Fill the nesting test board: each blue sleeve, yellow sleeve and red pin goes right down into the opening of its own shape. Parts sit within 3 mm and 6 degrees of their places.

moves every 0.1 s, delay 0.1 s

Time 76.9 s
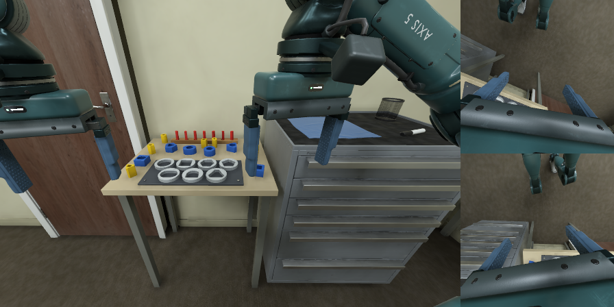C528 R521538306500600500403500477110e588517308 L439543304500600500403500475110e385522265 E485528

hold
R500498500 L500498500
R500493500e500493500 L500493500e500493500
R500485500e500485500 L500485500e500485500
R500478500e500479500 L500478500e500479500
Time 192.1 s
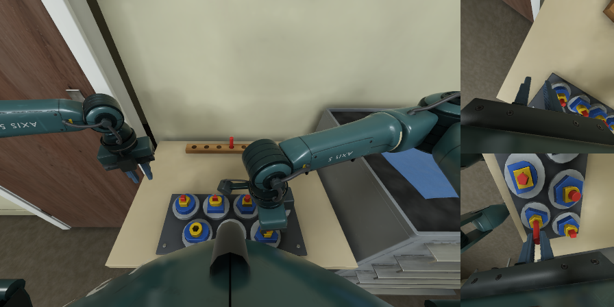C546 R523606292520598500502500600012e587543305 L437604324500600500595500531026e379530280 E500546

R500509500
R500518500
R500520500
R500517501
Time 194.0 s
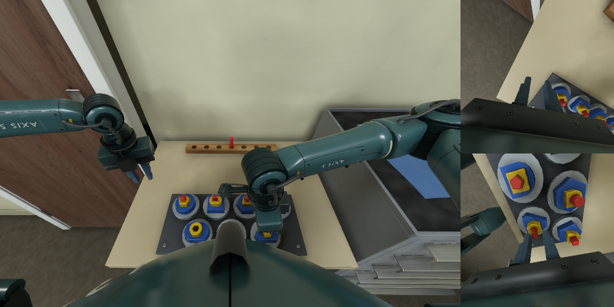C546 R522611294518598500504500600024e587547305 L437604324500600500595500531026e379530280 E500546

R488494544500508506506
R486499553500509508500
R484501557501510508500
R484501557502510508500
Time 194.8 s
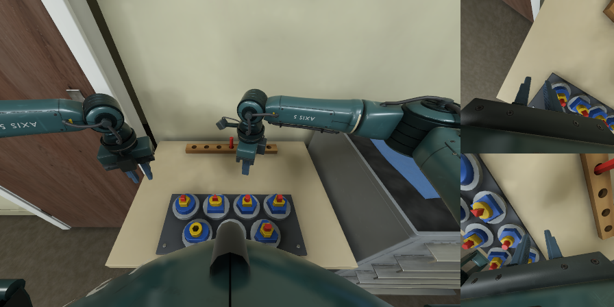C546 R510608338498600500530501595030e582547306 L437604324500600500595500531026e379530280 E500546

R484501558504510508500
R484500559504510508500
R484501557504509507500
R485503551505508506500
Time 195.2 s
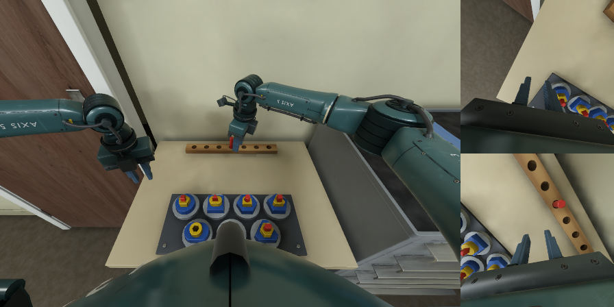C546 R504608363487599505544501590030e570549309 L437604324500600500595500531026e379530280 E500546

R487505542504507505500
R491507528503505504500
R495509514
R498506506502501500500
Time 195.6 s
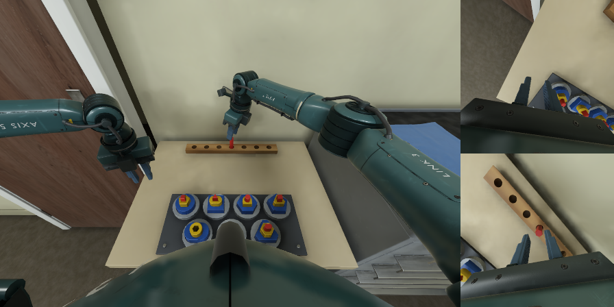C546 R500611378481598509551502586030e554550310 L437604324500600500595500531026e379530280 E500546

hold
hold
hold
R500508500
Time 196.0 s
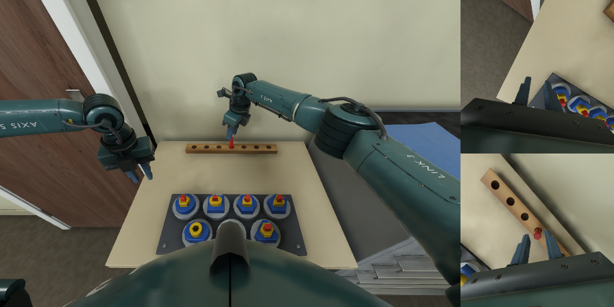C546 R500612379482598511552500586030e552551310 L437604324500600500595500531026e379530280 E500546

R500515499
R499515499
R499510500500500500470
R500505500
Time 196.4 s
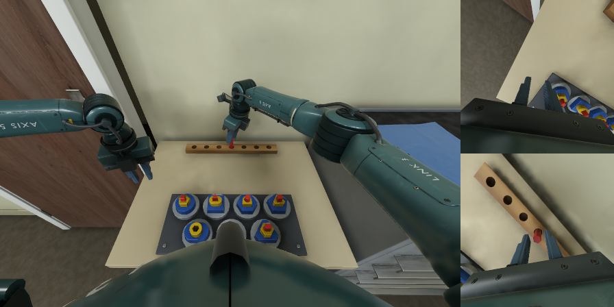C546 R500617378482598511552500586030e551553310 L437604324500600500595500531026e379530280 E500546

hold
hold
R500500500
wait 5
R500499500
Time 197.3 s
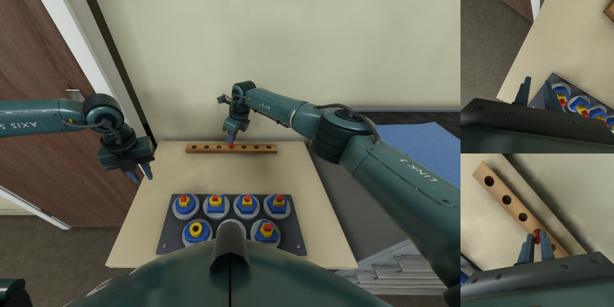C546 R500618378482598511552500586013e551554310 L437604324500600500595500531026e379530280 E500546

R500495500
R500488499
R498475493500499500500
R496465485500497500500
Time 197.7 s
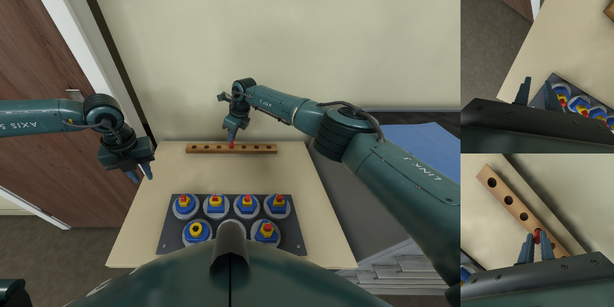C546 R500614378482598511552500586013e552553310 L437604324500600500595500531026e379530280 E500546

R492464471500495500500
R489471457499493500500
R486484447499491500500
R484495443499490500500
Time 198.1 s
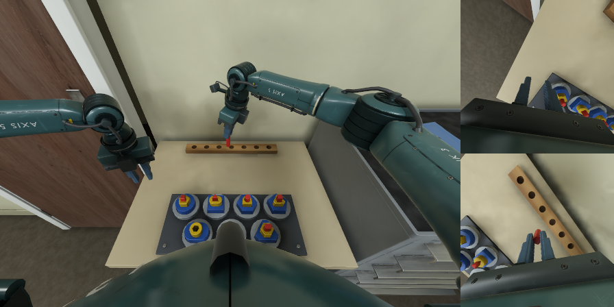C546 R496600364481598510545499589013e563546311 L437604324500600500595500531026e379530280 E500546

R483500440499490500500
R484501440499490500500e512499498
R484501441499490500500e506499499
R483501441499489500500e501498500
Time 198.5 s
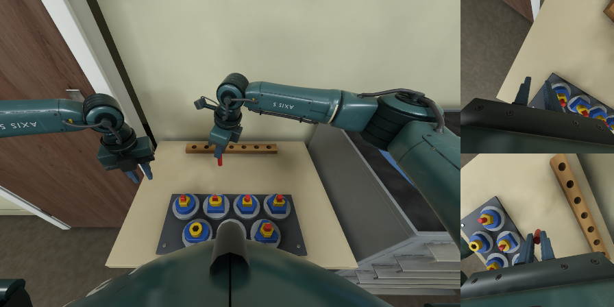C546 R489599339479598508531499595013e571546309 L437604324500600500595500531026e379530280 E500546

R483501441499489500500
R483501441499490500500
R483501441499490500500
R484501443499490499500
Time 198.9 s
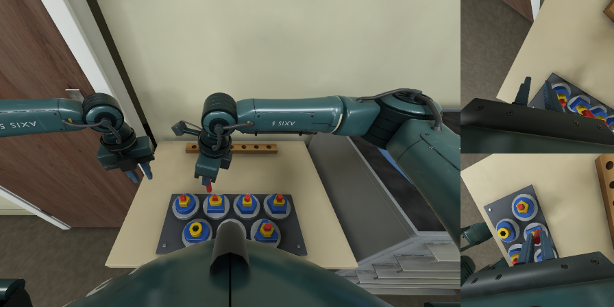C546 R481599314478598504516499599013e570545310 L437604324500600500595500531026e379529280 E500546

R486503449500491499500
R489505458500493500500
R493508473499495500500
R496509486499497500500
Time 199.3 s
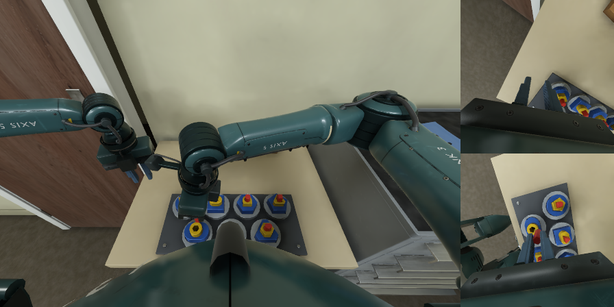C546 R476601294478598502504499600013e562546311 L437604324500600500595500531026e379529280 E500546

R498506495
hold
hold
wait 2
R500502500500500501500
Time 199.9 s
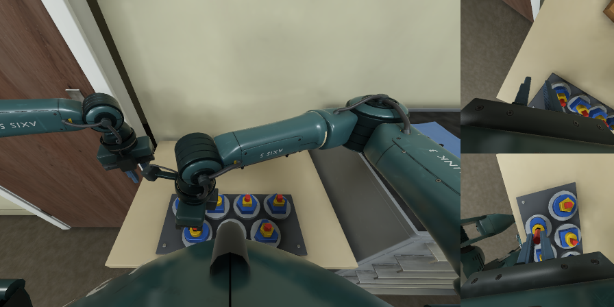C546 R475603292478598501503500600013e561548311 L437604324500600500595500531026e379529280 E500546

R500504500
R500505500
R500505500
R500506500
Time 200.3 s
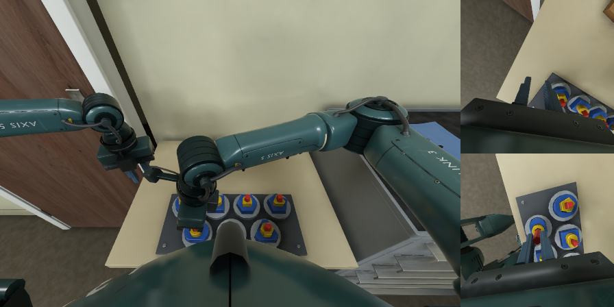C546 R475604292478597501503500600013e561549310 L437604324500600500595500531026e379529280 E500546

R500506500
hold
hold
hold
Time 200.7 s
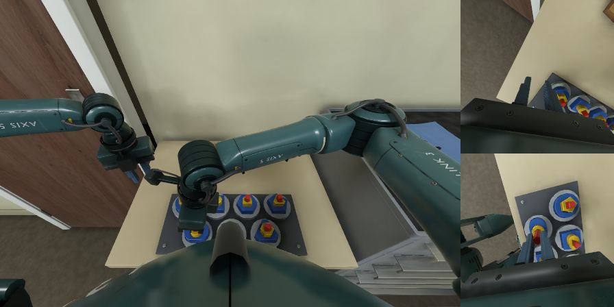C546 R475606292478597501503500600013e561550310 L437604324500600500595500531026e379529280 E500546

R500509500
R500518500
R500520500
R500516500
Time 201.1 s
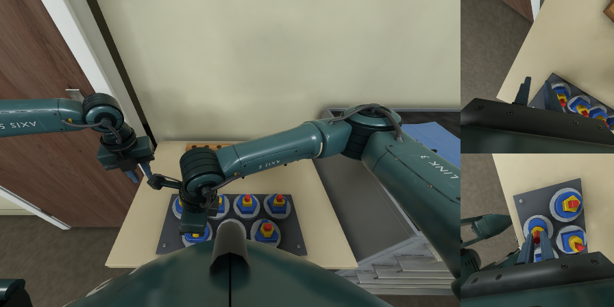C546 R475611292478597501503500600013e561552310 L437604324500600500595500531026e379529280 E500546

R500514500
R500511500
R500506500
R500503500500500500515
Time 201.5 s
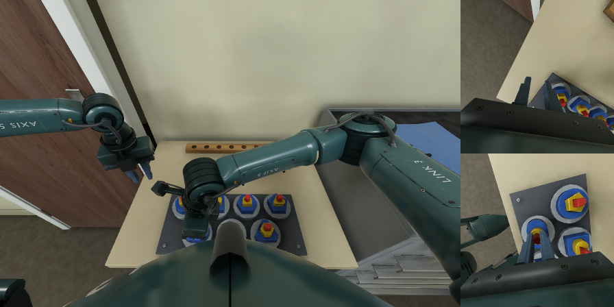C546 R475616292477597501503500600013e561555310 L437604324500600500595500531026e379530280 E500546

R500503500500500500512
hold
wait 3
R500502500
R500497500
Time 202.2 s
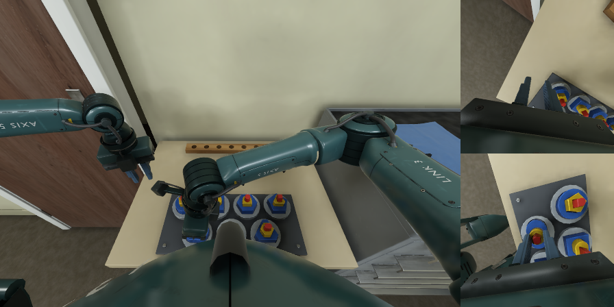C546 R474616292477597501503500600025e561555310 L437604324500600500595500531026e379530280 E500546

R502489500
R508473502500500499500
R517460505
R533456510500500498500
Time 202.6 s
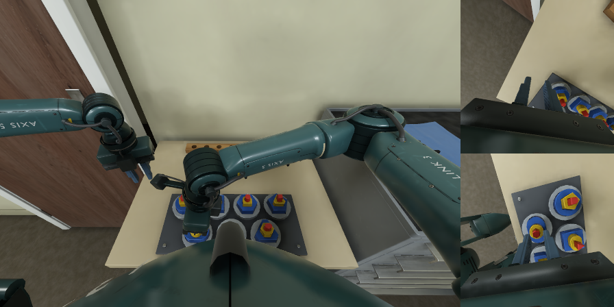C546 R476610292478598501503500600025e562552310 L437604324500600500595500531026e379529280 E500546

R548460514500500496525
R558473517500500495500
R561487519499500495500
R562496519499500495500
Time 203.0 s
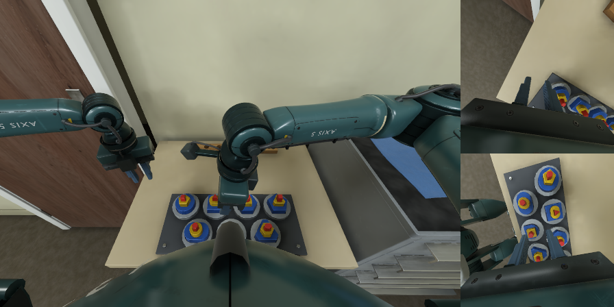C546 R498594299483599501503499600041e580542307 L437604324500600500595500531026e379529280 E500546

R562499519499500494500
R562500518500500494500e547494470
R562500519500500495500e544496467
R562501519500500495500e540496465
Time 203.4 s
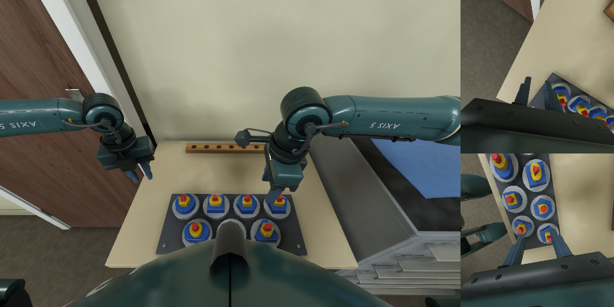C546 R525593307491600501503499600050e602540296 L437604324500600500595500531026e379529280 E500546

R560501519499500495500
R554502517500500495500
R548504515500500496500
R531508509500500497500
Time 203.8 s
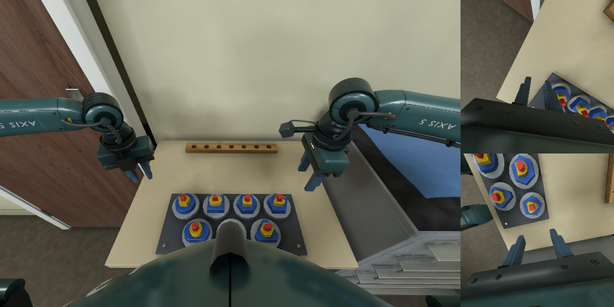C546 R549594315498600501503499600050e617539281 L437603324500600500595500531026e379529280 E500546

R516510505
R506507503
hold
hold
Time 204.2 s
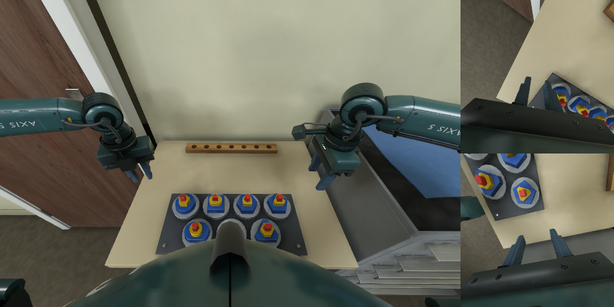C546 R556597317499600501503499600050e621540276 L437603324500600500595500531026e379529280 E500546

hold
hold
hold
hold
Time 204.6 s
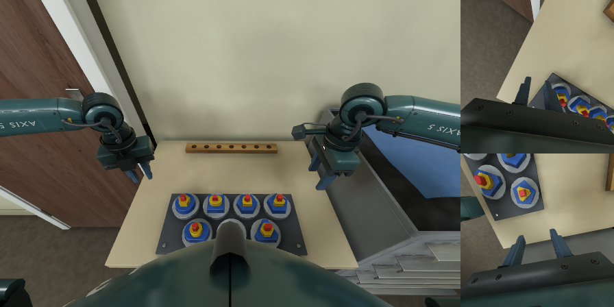C546 R556597317500600501503499600050e621540276 L437603324500600500595500531026e379529280 E500546

hold
hold
hold
hold
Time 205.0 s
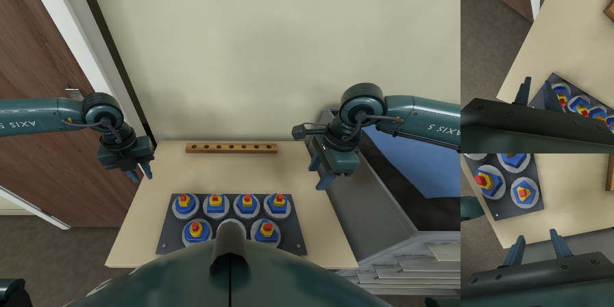C546 R556597317500600501503499600050e621540276 L437603324500600500595500531026e379529280 E500546

done
